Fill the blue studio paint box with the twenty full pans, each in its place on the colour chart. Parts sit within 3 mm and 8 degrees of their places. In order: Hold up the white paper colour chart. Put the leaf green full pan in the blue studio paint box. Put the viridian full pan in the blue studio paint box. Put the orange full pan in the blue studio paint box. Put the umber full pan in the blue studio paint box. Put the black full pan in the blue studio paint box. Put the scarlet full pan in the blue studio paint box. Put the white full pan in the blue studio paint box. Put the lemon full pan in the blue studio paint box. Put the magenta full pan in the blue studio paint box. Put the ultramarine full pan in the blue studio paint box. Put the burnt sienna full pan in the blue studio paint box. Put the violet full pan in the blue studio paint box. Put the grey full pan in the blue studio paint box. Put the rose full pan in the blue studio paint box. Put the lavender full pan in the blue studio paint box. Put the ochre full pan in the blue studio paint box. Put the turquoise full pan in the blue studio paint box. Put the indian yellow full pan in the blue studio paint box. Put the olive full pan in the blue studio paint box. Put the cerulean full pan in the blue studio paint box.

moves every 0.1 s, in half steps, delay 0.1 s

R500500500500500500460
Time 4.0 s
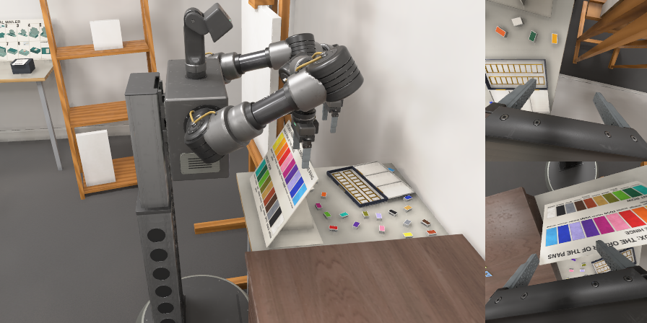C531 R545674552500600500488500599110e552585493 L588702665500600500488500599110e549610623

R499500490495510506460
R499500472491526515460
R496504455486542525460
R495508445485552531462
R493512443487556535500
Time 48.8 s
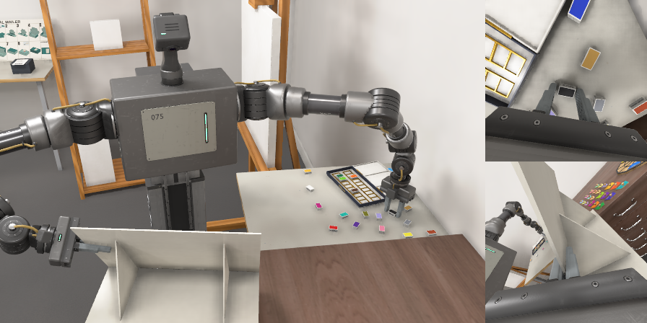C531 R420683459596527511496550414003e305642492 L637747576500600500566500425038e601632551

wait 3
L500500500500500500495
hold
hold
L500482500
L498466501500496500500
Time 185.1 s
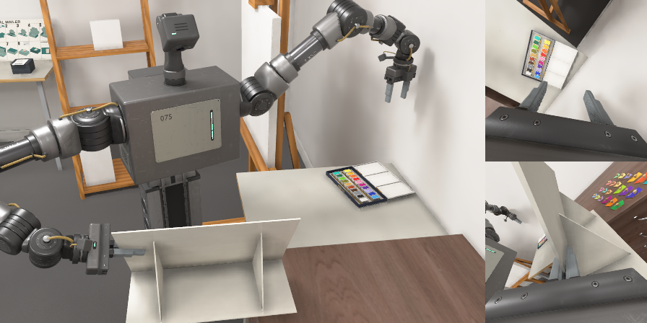C531 R447683456591527532516550415003e328642463 L640663654499600501584500554070e580580619

B500500572
B500500567
B500500560
B500500550
L500500497 B500500538
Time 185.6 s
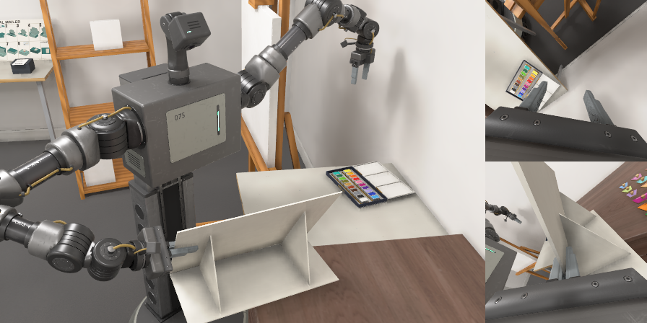C531 R475682460581527553535550421003e358642439 L616663698499600501569500573070e566580649

B500500523
R497498497 L501498496
L501498496500502500500
R497498497
hold
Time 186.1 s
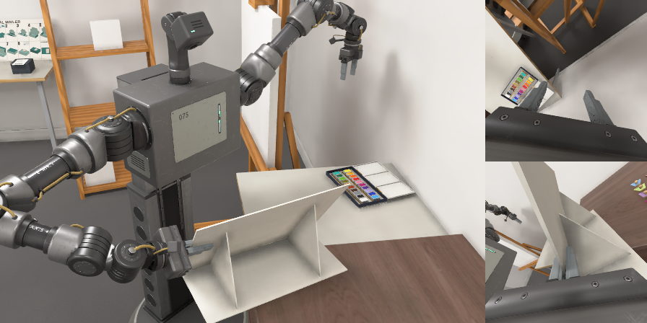C531 R480683461578527556539550423003e364642436 L612663704499600501566500575070e563580654

hold
hold
hold
hold
R518500527501490496500
R537502557501478496500
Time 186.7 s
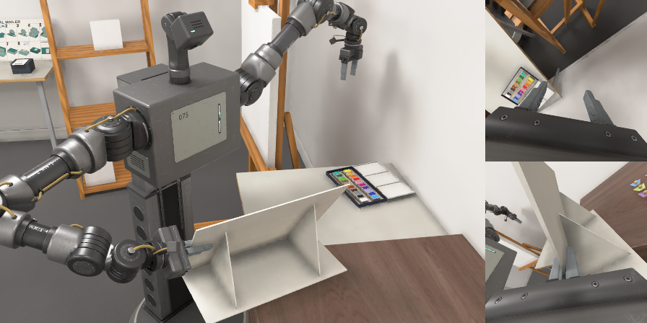C531 R480683462578527556539550423003e365643435 L612663704499600501566500575070e563580654

R552502581501470499500
R559502588501466499500
R562500591501466496500
R562502585501466496500e627508469
R561504583501466496500
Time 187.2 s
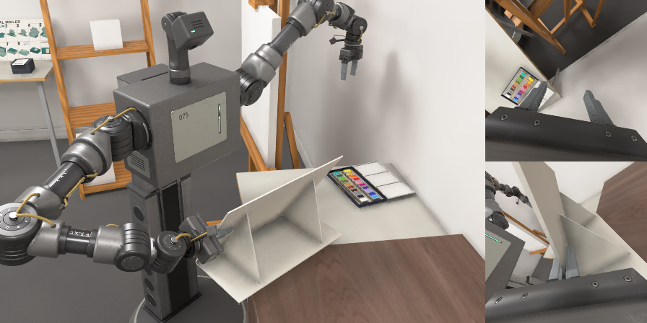C531 R495684484558527577560550437003e395646424 L612663704499600501566500575070e563580654

R559508582503466497500
R561506583503466497500
R564502583503466497500
R561504583501468499500
R558508583501468499500
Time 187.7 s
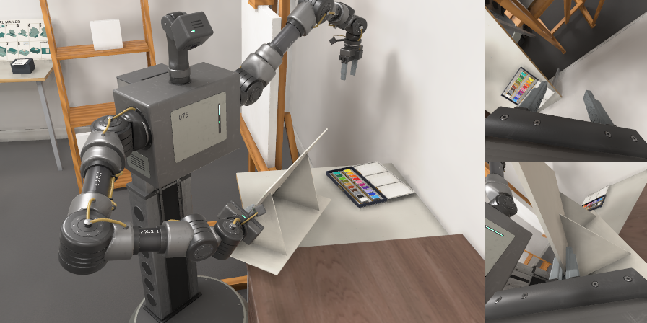C531 R511686506530527592577550461003e432648425 L612663704499600501566500575070e563580654

R558514583503466497500
R558520583503466497500
R559522582501468499500
R558520581501468499500
R558518581501468499500
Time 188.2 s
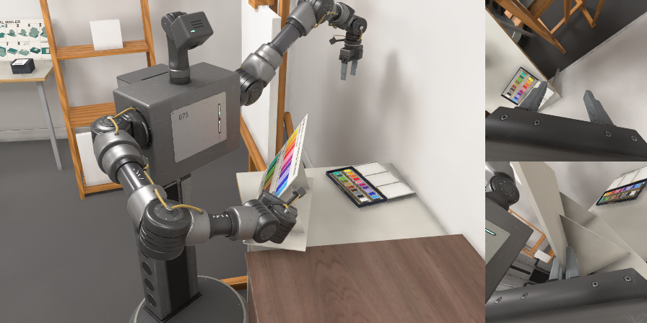C531 R527691528498527596586549488003e469649442 L612663704499600501566500575070e563580654

R557516582501468499500
R549512569501474499500
R537514554503482497500
R518534527503492497500
R503558508503498500500
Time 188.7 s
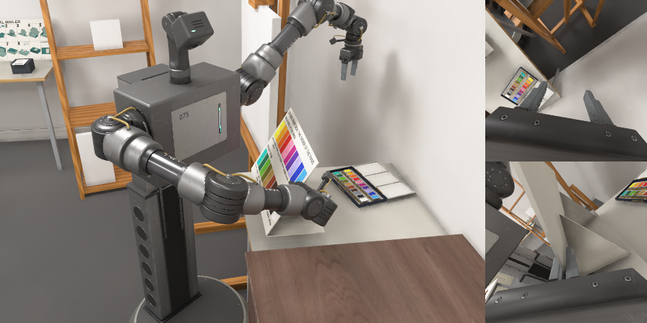C531 R540696546474528593587548510003e491649466 L612664705499600500566500575070e563580654

R497560497
R499548496
R500530500
R501518501
R500512500
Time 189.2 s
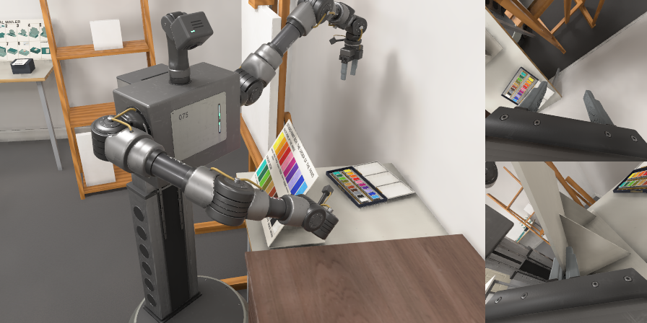C531 R540708546474527593587549510003e492656470 L612663704499600501566500575070e563580654

R497508497500500503540
R497506497499500501540
R499504499499500499540
hold
R500498500500500500500
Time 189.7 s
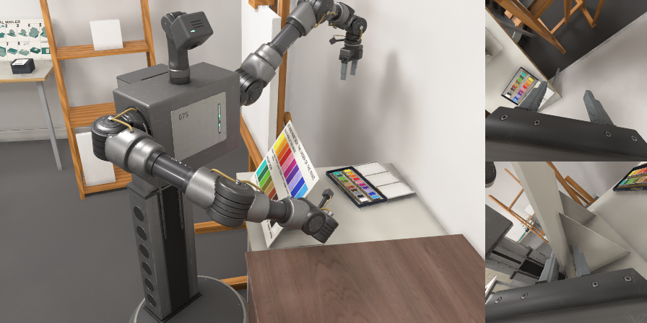C531 R540710546474527593586550510040e492657471 L612663704499600501566500575070e563580654

hold
R499500499
hold
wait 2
R509490469
R517480435500500500516
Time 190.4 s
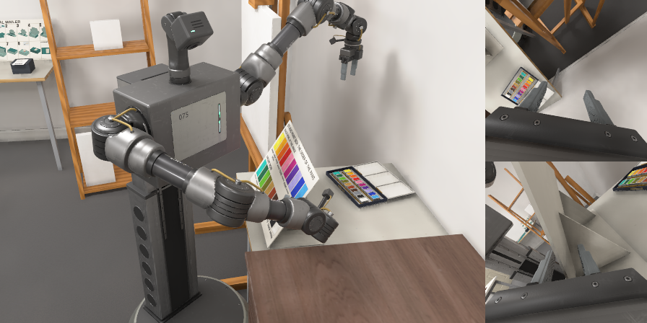C531 R540710545473526593586550510044e492657471 L612663704499600501566500575070e563580654

R523472410
R523472404500500500526
R520476418
R514482441
R507490470
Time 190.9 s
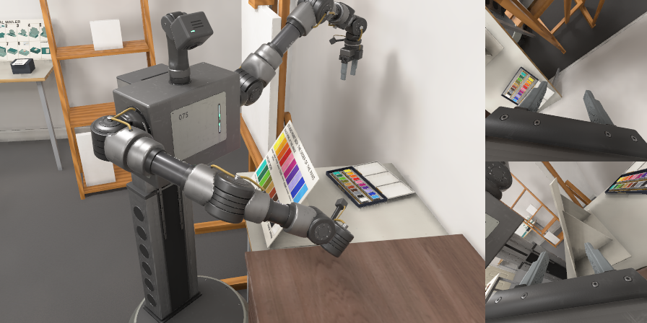C531 R546703522474527593586550510070e492652469 L612663704499600501566500575070e563580654

R501496490
hold
hold
R500500500
hold
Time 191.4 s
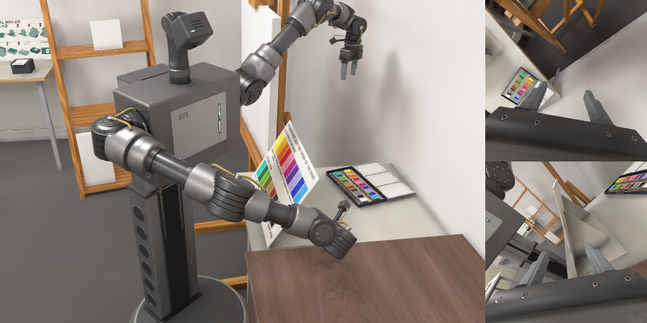C531 R546702521474527593586550510070e492652469 L612663704499600501566500575070e563580654

hold
hold
hold
hold
hold
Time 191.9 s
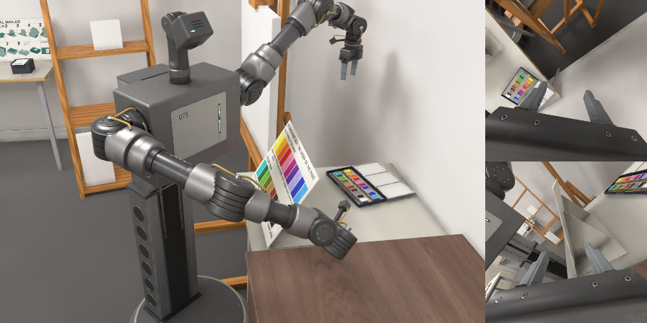C531 R547702521474527593586550510070e492652469 L612663704499600501566500575070e563580654

done
